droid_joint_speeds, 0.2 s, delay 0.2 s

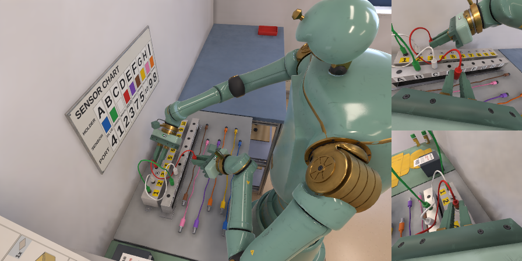R joints 60 13 -63 70 97 -53 -27, 577 69 108, 20 78 -59, 97 -26 0, 12. L joints 38 33 -78 129 6 -87 91, 426 34 118, 82 -32 -47, -38 -92 -3, 14. Torso joints 323. Base. Camera 269 549 836, 20 -67 -72, -97 -24 -5

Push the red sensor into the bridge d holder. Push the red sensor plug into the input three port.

[-0.03, 0.00, 0.00, 0.01, -0.04, 0.05, -0.05, 1.00, -0.02, 0.00, -0.01, -0.02, -0.10, 0.04, 0.05, 1.00, 0.000, 0.000, 0.000, 0.00]
